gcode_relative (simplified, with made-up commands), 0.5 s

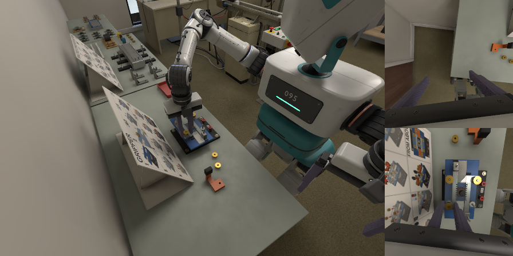R 469 -188 95, 0 0 -100, -99 15 0, 29. L 346 293 207, 0 0 -100, 23 -97 0, 128. Base. Camera 684 266 651, -32 -60 -73, -85 52 -5

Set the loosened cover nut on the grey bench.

T1 G91 G1 X0.0 Y0.0 Z0.0 A0.0 B0.1 C-0.3 S0.0
